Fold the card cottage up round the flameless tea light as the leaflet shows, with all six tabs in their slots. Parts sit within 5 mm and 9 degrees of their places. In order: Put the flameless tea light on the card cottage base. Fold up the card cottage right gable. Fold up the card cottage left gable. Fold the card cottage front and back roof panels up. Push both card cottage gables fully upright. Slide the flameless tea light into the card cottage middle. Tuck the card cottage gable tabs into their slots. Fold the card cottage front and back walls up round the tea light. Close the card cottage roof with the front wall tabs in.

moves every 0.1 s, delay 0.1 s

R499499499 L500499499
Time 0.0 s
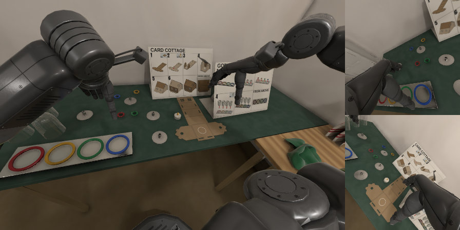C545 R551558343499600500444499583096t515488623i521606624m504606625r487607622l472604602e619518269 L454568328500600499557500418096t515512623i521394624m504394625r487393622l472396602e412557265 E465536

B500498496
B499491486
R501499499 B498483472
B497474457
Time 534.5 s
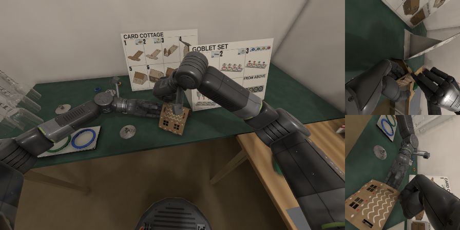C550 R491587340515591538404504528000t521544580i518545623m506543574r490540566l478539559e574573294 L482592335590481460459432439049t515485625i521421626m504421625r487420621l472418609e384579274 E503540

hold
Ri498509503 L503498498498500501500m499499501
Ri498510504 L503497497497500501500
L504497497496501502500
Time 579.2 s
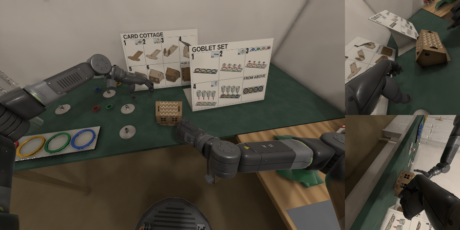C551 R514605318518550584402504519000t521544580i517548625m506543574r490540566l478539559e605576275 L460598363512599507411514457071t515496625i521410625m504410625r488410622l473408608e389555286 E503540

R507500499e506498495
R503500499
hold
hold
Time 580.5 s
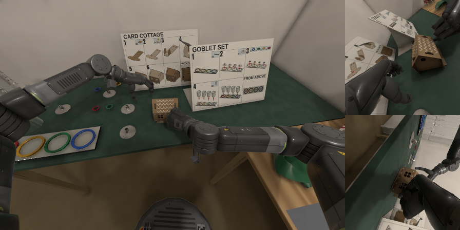C551 R504606333519551584402505520000t521544580i517548625m506543574r490540566l478539559e596576282 L460599362512599507411514457071t515496625i521410625m504410625r488410622l473408608e390555286 E503540

hold
hold
R501499499
R502499495500499500500 L502496498500498501500
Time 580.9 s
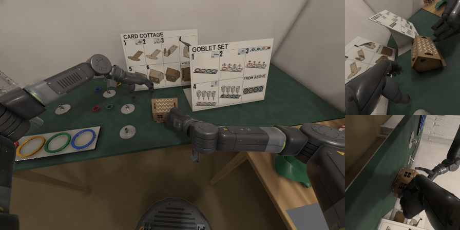C551 R504606334519551584402505519000t521544580i517548625m506543574r490540566l478539559e595576282 L460599363512599507411514457071t515496625i521410625m504410625r488410622l473408608e389555286 E503540

R503498487500496500500e508496496 L504491497499495501500
R504497479500493500500e513494493 L507485496499491501500
R505496473501491500500e518494490 L510481494499487501500
R503496470500489500500 L513479493499485502500
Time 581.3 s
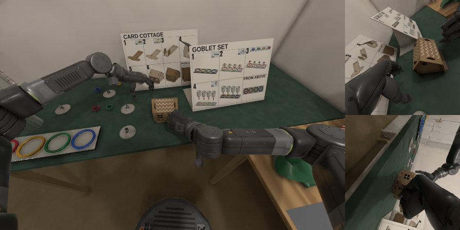C551 R505605327512550586401505512000t521544580i517548625m506543574r490540566l478539559e600574280 L462594361510599506416512447071t515496625i521410625m504410625r488410622l473408608e389551286 E503540

R500496469500488500500 L513480492499484502500
R497498469500488500500 L514483493499484502500
R495500470500488500500 L514486492498484502500e505479502
R492500471500487500500 L515489492498484502500e507482504
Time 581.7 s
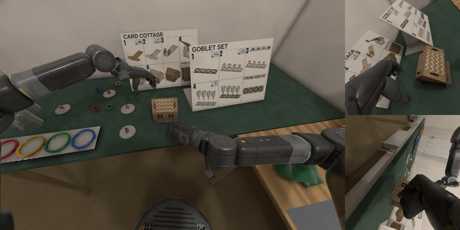C551 R504604317500550587400505498000t521544580i517548625m506543574r490540566l478539559e604573277 L466588359506600507427509432071t515496625i521410625m504410625r488410622l473408608e388546286 E503540

R490499472500487500500 L515492491498483502500e509483505
R488498472500488500500 L515497490498483502500
R486496476500489500500 L515497490499484501500
R487497480500491500500 L515498489498484501500
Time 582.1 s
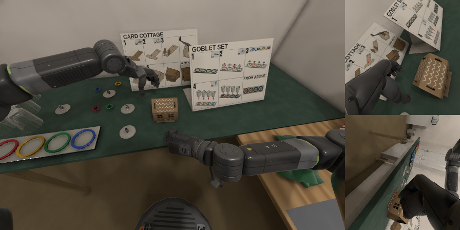C551 R499604307486550586402505481000t521544580i517548625m506543574r490540566l478539559e606572275 L471586356502600505444505417071t515496625i521410625m504410625r488410622l473408608e392539287 E503540

R490498486500493500500 L515497489498484501500
R495499492500496500500 L514498489498484501500
L516499488498484501500
L516499489498483501500
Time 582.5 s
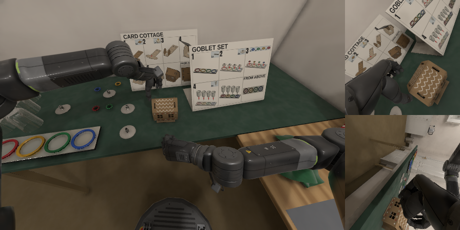C550 R495604302479550584404505473000t521544580i517548625m506543574r490540566l478539559e605572276 L477586352501600503463503407071t515496625i521410625m504410625r488410622l473408608e396536290 E503540

R500499499 L516499490499483501500
L515500491499483501500
L515502493499484500500e523493510
L514507494499485500500
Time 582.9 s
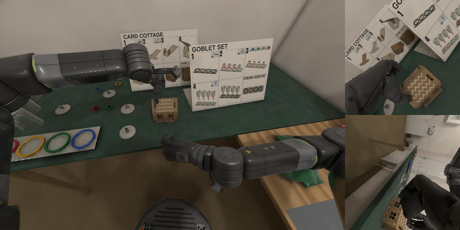C550 R495604302479550584404505473000t521544580i517548625m506543574r490540566l478539559e605572276 L483586349499600501485501401071t515496625i521410625m504410625r488410622l473408608e404534294 E503540

L513515495499486500500
L511519495499488500500
L509517497500491500500
L505509499501495500500
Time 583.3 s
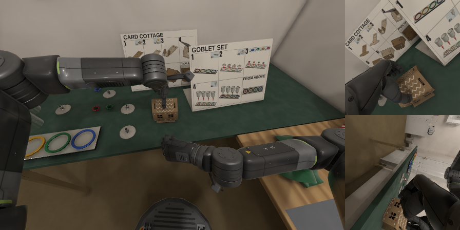C550 R495604302479550584404505473000t521544580i517548625m506543574r490540566l478539559e605573276 L488592347499600499503499400071t515496625i521410625m504410625r488410622l473408608e412534298 E503540

hold
L500500499
hold
hold
hold
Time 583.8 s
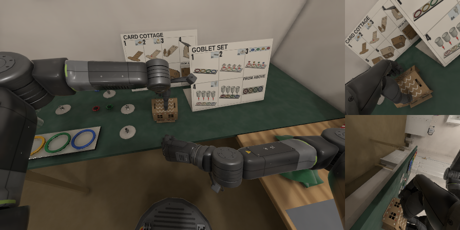C550 R495604302479550584404505473000t521544580i517548625m506543574r490540566l478539559e605572276 L489594347499600500506500400071t515496625i521410625m504410625r488410622l473408608e414536299 E503540

hold
R499499499
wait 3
L498502498
L498505498500499500500
L497508497
L499507498
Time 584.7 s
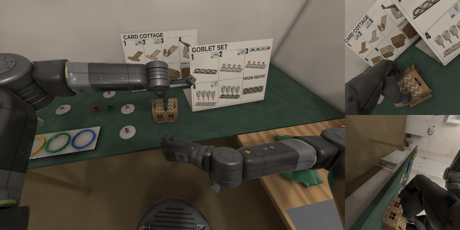C550 R495604302479550584404505473000t521544580i517548625m506543574r490540566l478539559e604573276 L488596347499600500506500400071t515496625i521410625m504410625r488410622l473408608e414537299 E503540

L499505499
L500505499
L501504498
L503504496i500501500m500501501
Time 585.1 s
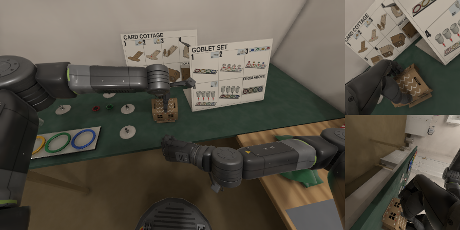C550 R495604302479550584404505473000t521544580i517548625m506543574r490540566l478539559e604573277 L488597347499600501506501400072t515496625i521409625m504409625r488410622l473408608e414538300 E503540

L505503492
L507503488e506498502
L508502485t501499500i500503501
L509502483498499500500m500503501
